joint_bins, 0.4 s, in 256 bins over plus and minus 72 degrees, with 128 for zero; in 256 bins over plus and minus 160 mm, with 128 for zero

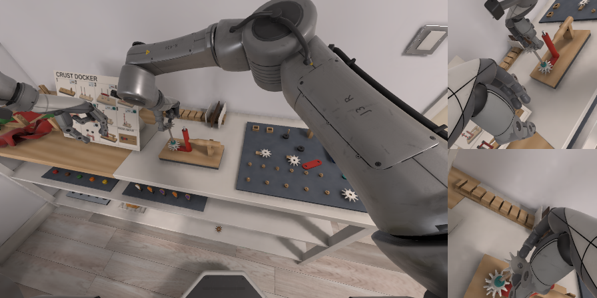R joints 114 6 -96 61 -99 74 -79, 637 218 152, 5 8 -100, 95 -31 2, 18, tips 15 21 123, 19 62 125, 7 48 67, -11 47 60. L joints 120 107 -129 107 -55 43 145, 511 407 203, 0 0 -100, -78 62 0, 30, tips 15 -28 135, 26 -74 136, 7 -74 135, -11 -44 71. Torso joints 630. Base. Head 0 46. Camera 136 4 530, 70 0 -72, 0 -100 0

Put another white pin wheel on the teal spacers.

127 128 127 128 127 127 129 8 128 128 128 128 128 128 128 128 128 128 128 128 128 128 128 128 128 128 128 73 128 128 128 128 128 128 128 128 128 128 128 128 128 128 128 128 128 128
